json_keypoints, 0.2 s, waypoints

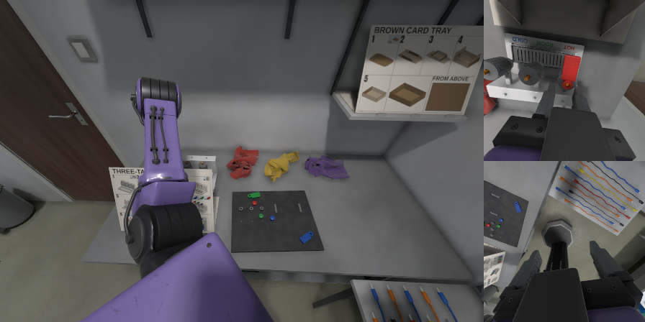R 392 -161 493, 0 0 -100, 0 -100 0, 94. L 186 766 187, 0 0 -100, -75 66 0, 35. Base. Head 53 45. Camera 99 66 783, 42 56 -71, 80 -60 0
{"right": {"points": [392.1, -160.6, 612.5, 392.1, -103.5, 492.5, 392.3, -217.5, 492.5]}, "left": {"points": [186.3, 766.0, 306.9, 165.8, 784.4, 186.9, 206.8, 748.1, 186.8]}, "base": [0.0, 0.0, 0.000], "head": [0.928, 0.791]}

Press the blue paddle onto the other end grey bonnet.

{"right": {"points": [392.1, -161.9, 612.9, 392.2, -104.8, 493.0, 392.4, -218.8, 492.8]}, "left": {"points": [310.7, 683.2, 319.6, 306.5, 712.3, 199.6, 313.3, 653.9, 199.6]}, "base": [0.1, -0.1, 0.000]}
